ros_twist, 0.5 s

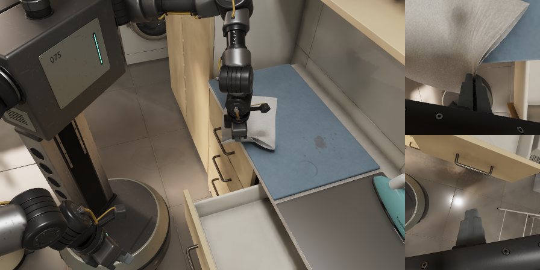R 460 -312 941, 36 24 -90, 91 -30 28, 0. L 535 213 898, -1 19 -98, 44 -88 -17, 2. Camera 764 -510 1715, -31 61 -73, 89 45 0

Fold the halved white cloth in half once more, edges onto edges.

right_twist: {linear: {x: 0.000, y: 0.000, z: 0.000}, angular: {x: 0.00, y: 0.00, z: 0.00}}
right_gripper: {position: 0.001}
left_twist: {linear: {x: 0.131, y: -0.033, z: 0.001}, angular: {x: -0.38, y: -0.18, z: 0.55}}
left_gripper: {position: 0.000}
